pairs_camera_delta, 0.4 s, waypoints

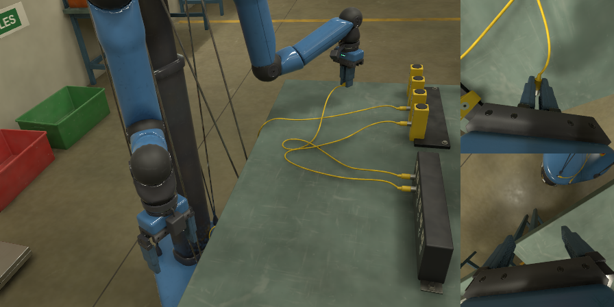R -121 204 874, 10 83 55, 66 -47 58, 94. L 414 -253 1473, 10 83 55, -57 -41 71, 13. Base. Camera 1530, -10 -83 -55

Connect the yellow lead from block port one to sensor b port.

R: position x=+0 y=+0 z=+0 | L: position x=+68 y=+15 z=-35 rotation rx=+3.3 ry=+27.5 rz=+18.1 grip=-13 | base forward=+0 left=+0 turn_left=+0.0
